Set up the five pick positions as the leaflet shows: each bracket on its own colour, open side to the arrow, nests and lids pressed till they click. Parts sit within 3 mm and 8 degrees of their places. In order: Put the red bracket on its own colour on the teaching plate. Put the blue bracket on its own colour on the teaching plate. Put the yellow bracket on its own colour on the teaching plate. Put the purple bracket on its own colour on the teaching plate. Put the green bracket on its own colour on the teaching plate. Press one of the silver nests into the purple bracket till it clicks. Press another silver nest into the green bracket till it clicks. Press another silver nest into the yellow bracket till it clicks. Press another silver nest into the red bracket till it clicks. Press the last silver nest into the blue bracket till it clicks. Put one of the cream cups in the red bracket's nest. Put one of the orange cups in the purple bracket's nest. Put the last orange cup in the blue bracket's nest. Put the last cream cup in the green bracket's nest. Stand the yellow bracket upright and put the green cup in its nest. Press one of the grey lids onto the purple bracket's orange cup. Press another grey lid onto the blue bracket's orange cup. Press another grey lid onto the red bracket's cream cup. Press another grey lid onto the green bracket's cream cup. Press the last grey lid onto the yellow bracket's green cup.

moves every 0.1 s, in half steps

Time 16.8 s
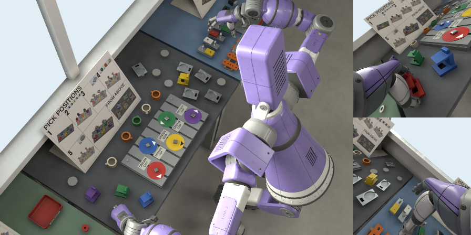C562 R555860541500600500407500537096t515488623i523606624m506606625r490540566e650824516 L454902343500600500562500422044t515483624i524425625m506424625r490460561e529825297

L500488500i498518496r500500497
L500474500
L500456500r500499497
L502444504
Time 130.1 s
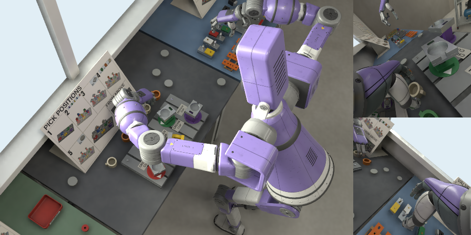C562 R556860541500600500407500537063t515508625i523586625m506586626r490540566e651812516 L470898466500600500436500423049t515486624i524421625m506421625r490460566e481826387

L500502500
Lt500496500i500504500m500505500
Lt500496500i500504500m500505500
Li500504500
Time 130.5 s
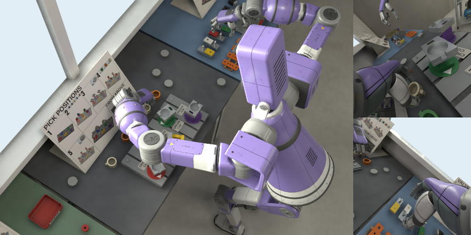C562 R556860541500600500407500537063t515508625i523586625m506586626r490540566e651812516 L470898466500600500436500423038t515480624i523427625m506427625r490460566e481826387

Lt500496500i500504500m500505500
Lt500501500i500504500m500499500
Li500504500m500499500
Lt500492499i500502500m500504499
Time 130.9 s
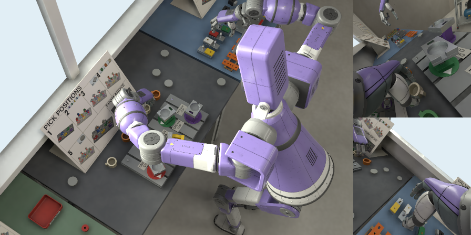C562 R556860541500600500407500537063t515508625i523586625m506586626r490540566e651812516 L470898466500600500436500423036t515481625i524431625m506428625r490460566e481826387

Lt501478495i499507498m500510497r500500497
Lt502477495i499507498m500510497
Lt502478494i499510497m499511496r500500497
L500498500t502476493i499511497m499512496r500500497
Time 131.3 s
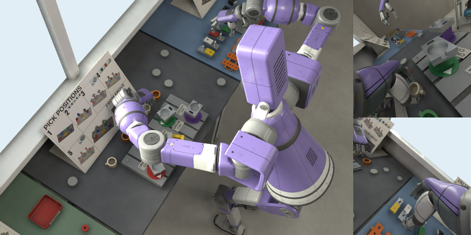C562 R556860541500600500407500537063t515508625i523586625m506586626r490540566e651812516 L470899466500600500436500423032t515477624i524430625m506430625r490459563e481826387

L500488500t502475493i498513497m499514496r500500497
L500474498t502474493r500500497e494476496
L500456500t502474492r500500497
L500440502t502473491i498513496m500514495
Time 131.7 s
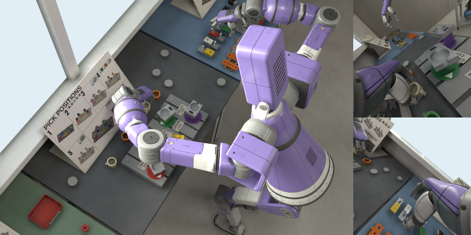C562 R556860541500600500407500537063t515508625i523586625m506586626r490540566e651812516 L470891466500600501436500423031t515477624i523431625m505430625r490459559e480822386

L500424502t502472491i498514496r500499497
L500414498
L503412482498498500500t502471490m500515494e496444470
L506420458498494500500i499515496r500499499e495440446
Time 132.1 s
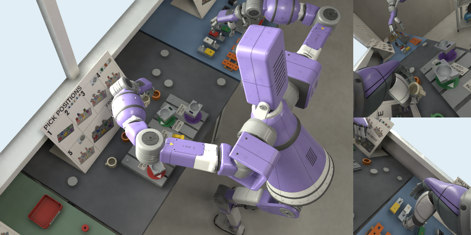C562 R556860542500600500407500537063t515508625i523586625m506586626r490540566e651812516 L471874463499600500437499422031t515477624i523431625m505430625r490458557e479813381

R500500500 L512448425496490498500t503469489i499516495m500516494
L515476399494488498500t503467488i498517495m500517493r500499499
L518492387494486498500
L522496383494484498500e516484381
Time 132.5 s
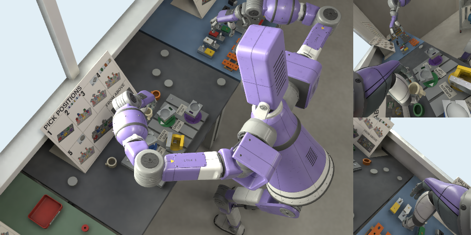C562 R556860542500600500407500537063t515508625i523586625m506586626r490540566e651812516 L474868442500600497445497416031t515477624i524431625m505430625r490457556e479806360

L522500381494484498500e528492383
L522500379494486498500e538498384
L522500381494486496500e546506388
L522500381494484496500e556514389
